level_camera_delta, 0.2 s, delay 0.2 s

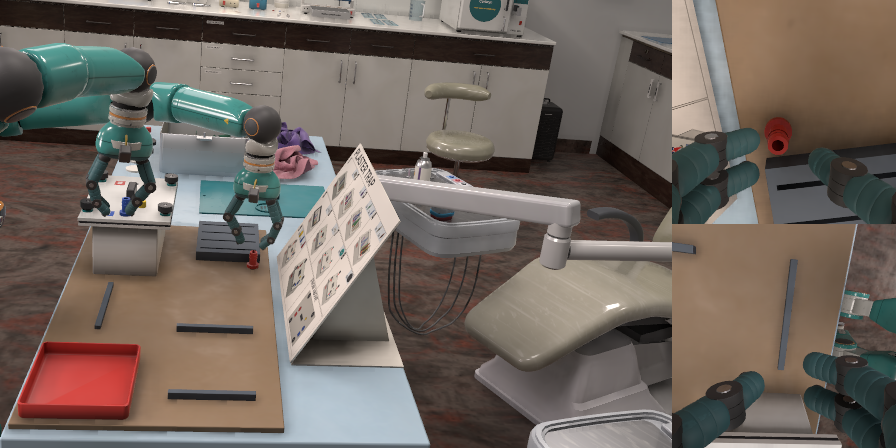R -319 521 1309, -9 100 -2, -96 -9 -28, 24, tips 0 -21 145, 12 20 146, -12 20 146. L -101 643 1509, -2 100 0, -100 -2 6, 30, tips 0 24 145, 12 -23 146, -12 -23 146. Base. Camera 720, 4 37 93, 99 -10 0

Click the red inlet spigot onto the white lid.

R500500500500500500499t500500500i500500500m500500500 L501526500500500499500t500500500i500500500m500501500 B500500500
